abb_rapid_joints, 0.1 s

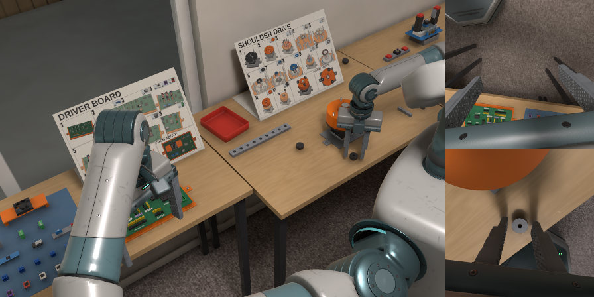R joints 81 82 -98 136 77 -80 -58, 376 -406 29, 0 -1 -100, -92 -40 0, 40. L joints 122 64 -88 117 117 -110 58, 447 364 358, 0 0 -100, 0 100 0, 128. Torso joints 641. Base. Camera -40 654 1046, 51 -54 -66, -77 -63 -8
T_ROB_R: MoveAbsJ [81.4,81.7,-98.2,136.1,76.6,-79.6,-57.7], vmax, fine, tool0;
T_ROB_R: g_MoveTo 39.7;
T_ROB_L: MoveAbsJ [121.6,64.4,-88.4,117.0,117.0,-109.8,57.7], vmax, fine, tool0;
T_ROB_L: g_MoveTo 128.0;
Set_torso [641.3];
Set_base [0.0,0.0,0.0];

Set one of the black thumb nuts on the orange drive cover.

T_ROB_R: MoveAbsJ [80.5,81.7,-98.6,136.0,75.3,-78.6,-59.5], vmax, fine, tool0;
